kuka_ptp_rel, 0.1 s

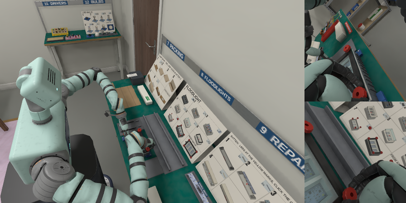R joints 60 44 -60 118 63 -97 96, 477 -74 58, -2 0 -100, 97 24 -1, 19, tips 12 24 104, 18 55 105, 3 54 105. L joints 71 62 -77 125 86 -50 13, 379 77 58, 0 1 -100, -18 98 1, 18, tips 13 -24 104, 18 -54 105, 3 -55 105. Torso joints 225. Base. Camera 268 -573 920, 30 68 -67, 93 -38 4

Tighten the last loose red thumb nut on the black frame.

R: PTP_REL {A1 0.67, A2 -3.78, A3 -0.10, A4 -2.21, A5 5.71, A6 -13.00, A7 17.31}
R: GRIP(3.7)
L: PTP_REL {A1 0.57, A2 -2.00, A3 0.62, A4 -3.92, A5 11.05, A6 -5.15, A7 -14.93}
L: GRIP(3.8)
